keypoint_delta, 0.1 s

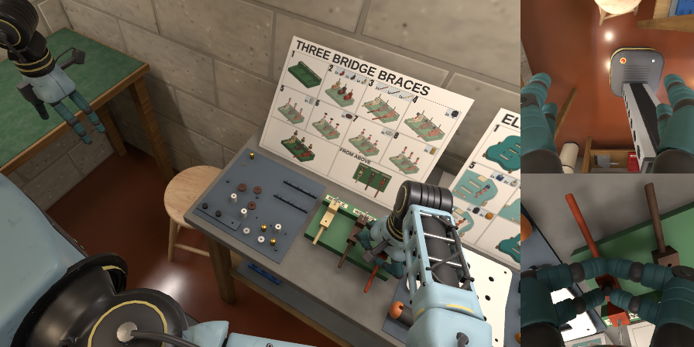R 270 663 266, 0 100 0, -59 0 81, 0, tips 19 -7 108, 19 6 107, -19 10 109, -19 -10 109. L -392 506 500, 0 100 0, 86 0 -52, 112, tips 19 66 131, 19 -66 131, -19 -66 131, -19 66 131. Base. Camera 1553, 2 81 59, 100 -2 0

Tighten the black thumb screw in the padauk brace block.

R497501507490500496505499503t500502498i500496497m500493495r500507495 L500500500500500500500500500 B500500500
